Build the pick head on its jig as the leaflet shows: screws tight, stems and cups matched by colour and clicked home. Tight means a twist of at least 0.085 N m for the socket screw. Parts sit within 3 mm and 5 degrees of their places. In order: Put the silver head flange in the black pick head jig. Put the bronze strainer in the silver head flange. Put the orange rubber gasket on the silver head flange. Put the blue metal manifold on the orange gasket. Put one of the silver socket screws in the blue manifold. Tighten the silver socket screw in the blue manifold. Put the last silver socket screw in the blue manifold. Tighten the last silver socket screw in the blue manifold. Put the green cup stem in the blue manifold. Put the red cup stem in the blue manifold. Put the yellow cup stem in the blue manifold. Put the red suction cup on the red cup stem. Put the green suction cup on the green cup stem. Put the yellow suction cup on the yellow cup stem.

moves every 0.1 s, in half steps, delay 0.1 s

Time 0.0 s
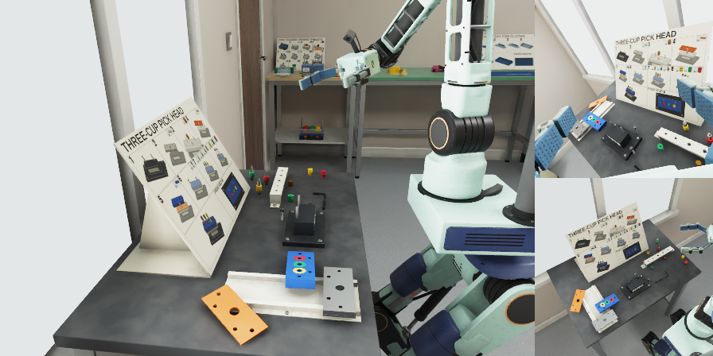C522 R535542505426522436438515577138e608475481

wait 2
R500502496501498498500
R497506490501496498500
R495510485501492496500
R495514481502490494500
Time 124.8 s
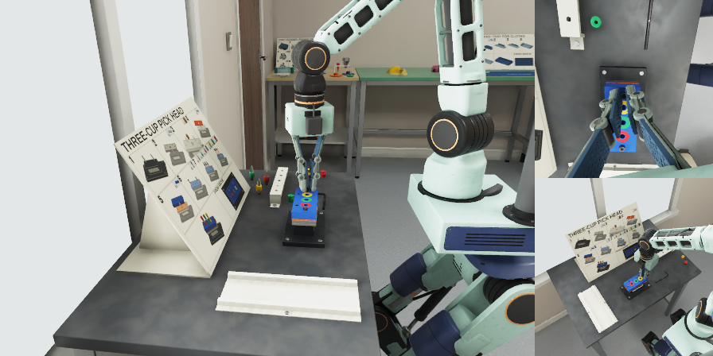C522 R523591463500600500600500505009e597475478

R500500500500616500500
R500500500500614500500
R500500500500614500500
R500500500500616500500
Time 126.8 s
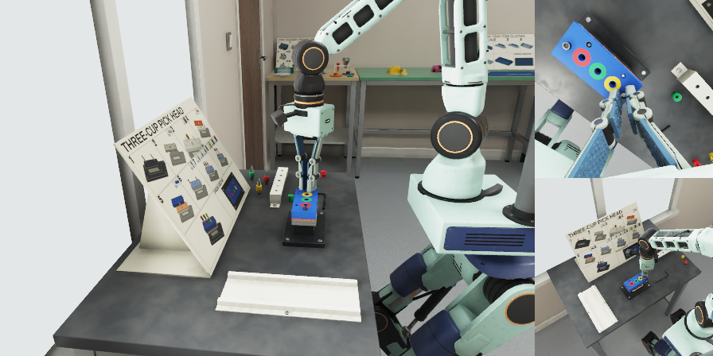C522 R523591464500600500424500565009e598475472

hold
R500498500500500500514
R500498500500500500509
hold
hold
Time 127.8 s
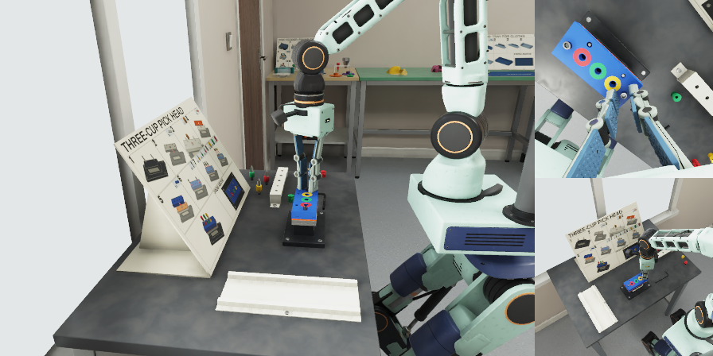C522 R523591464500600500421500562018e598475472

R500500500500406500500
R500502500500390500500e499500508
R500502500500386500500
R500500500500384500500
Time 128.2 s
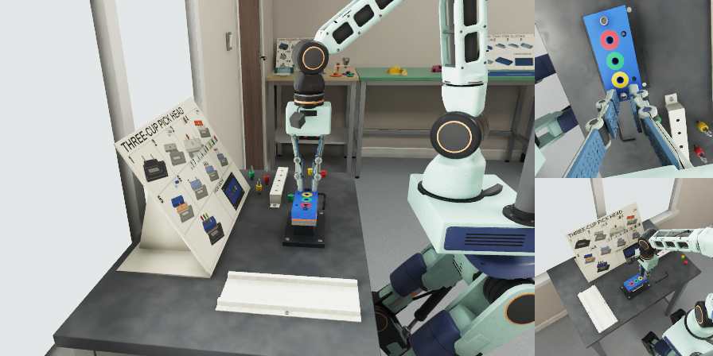C522 R523591463500600500400500501018e598475473

R501500498500384500500
R500500500500386500500
R500500500500384500500
R500500500500384500500
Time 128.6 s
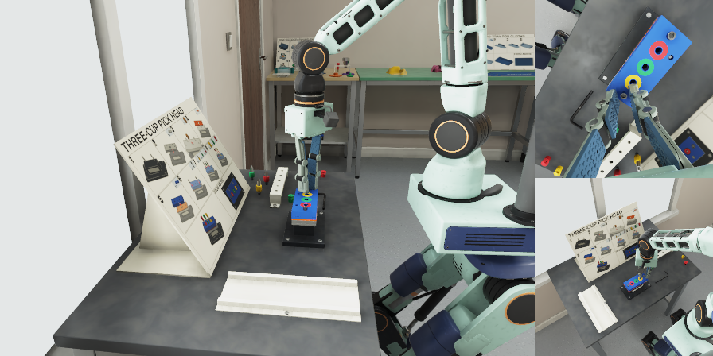C522 R523591463500600500434500425018e598475473

R500500500500386500500e497502512
R500500500501384498500
R499500502500384500500
R501500498500384500500
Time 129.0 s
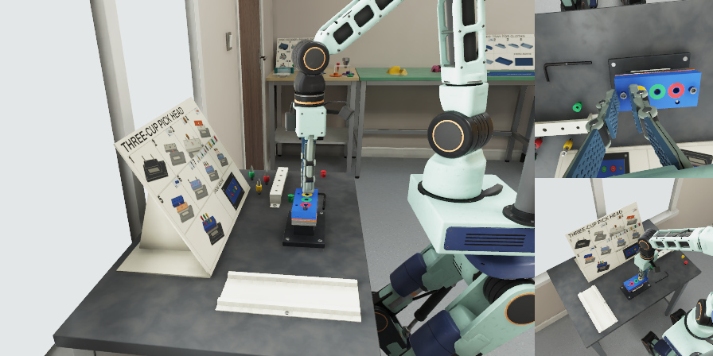C522 R523591464500600500515500401018e597475475

R501500498500386500500
R500500500500386500500
R500500500500386500500
R500500500500384500500e496502516
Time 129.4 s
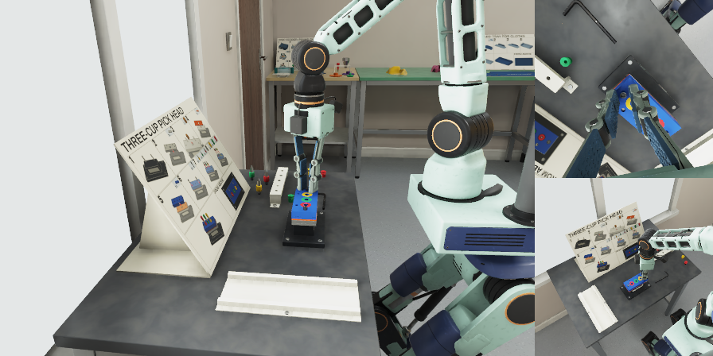C522 R523591463500600500585500447018e597475476

R500502500500386500500
R499502502500384500500
R501500498500384500500e495504528
R500500500500386500500
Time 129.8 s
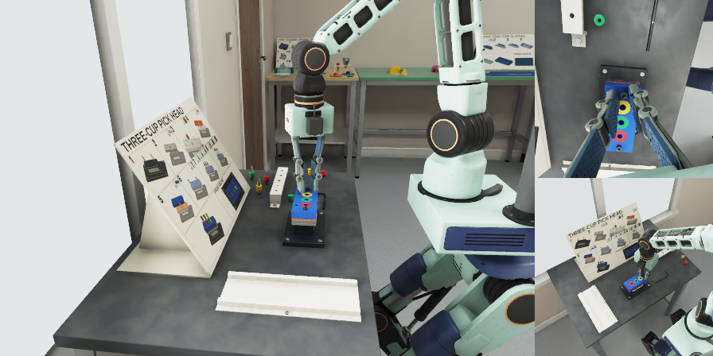C522 R523591463500600500595500531018e597476479

R501500503500386500500
R500500500500396500500
R500500500500416500500
R500500500500446500482
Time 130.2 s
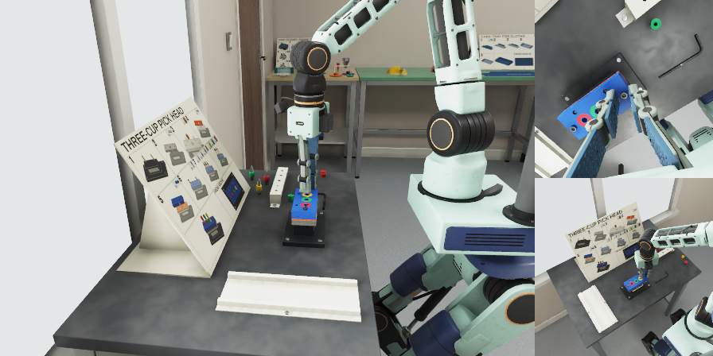C522 R523591463500600500541500591018e595477489

R500500500500476500500
hold
hold
hold
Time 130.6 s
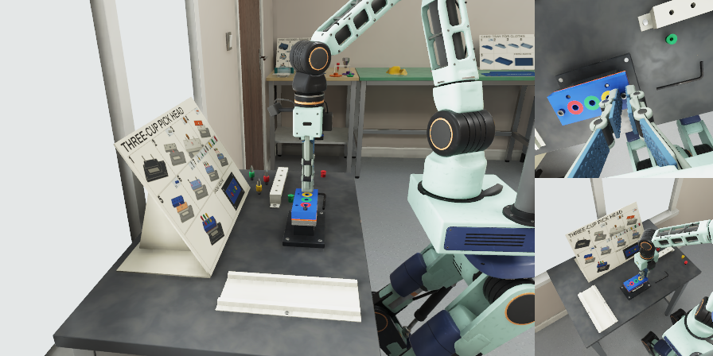C522 R523591463500600500518500598009e594479494

hold
R500500500500514500500
R500500500500538500500
R500500500500566500500
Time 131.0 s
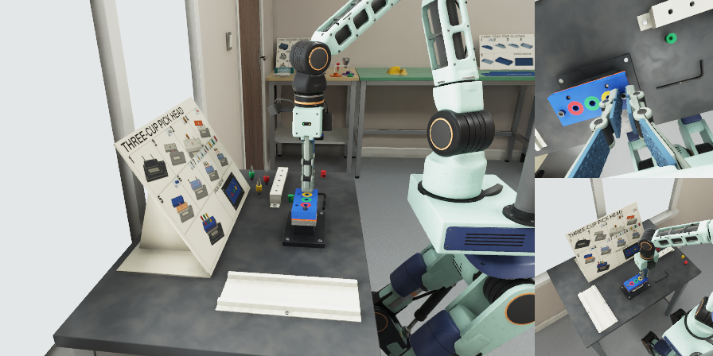C522 R523591463500600500522500598009e594478493

R500500500500592500500
R500500500502604501500
R500500500502608501500
R500500500502608501500
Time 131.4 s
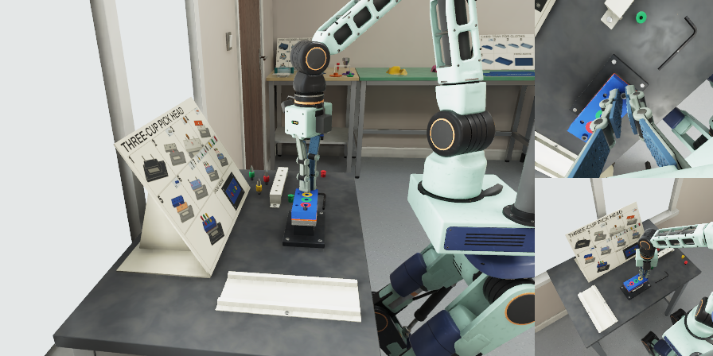C522 R523591463500600500575500566009e596476483

R500500500500612500500
R500500500500610500500
R500500500500610500500
R500500500500608500500
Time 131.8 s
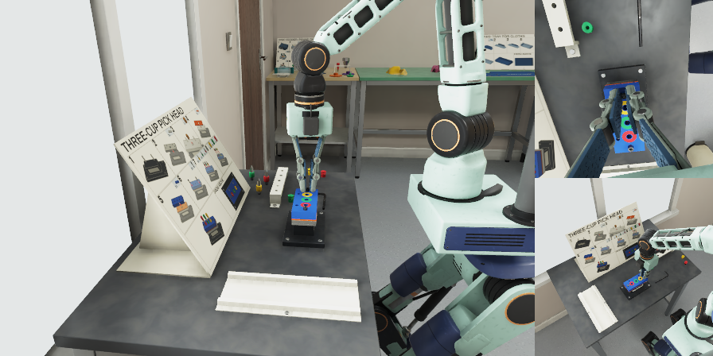C522 R523591463500600500599500489009e597475477

R500498500500610500500
R500498500500612500500
R500498500500610500500
R500498500500610500500
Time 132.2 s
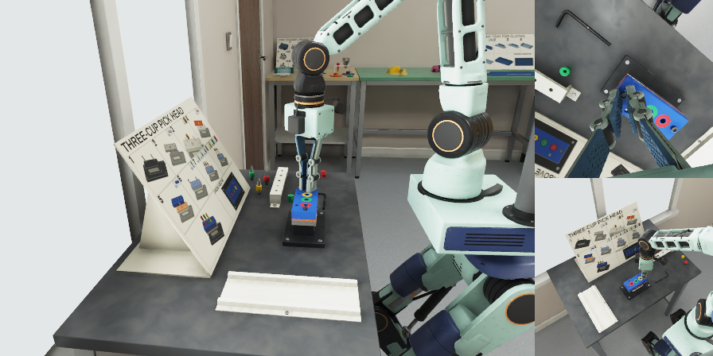C522 R523591463500600500560500420009e597475475

R500498500500608500500
R500498500500608500500
R500498500500612500500
R500498500500610500500
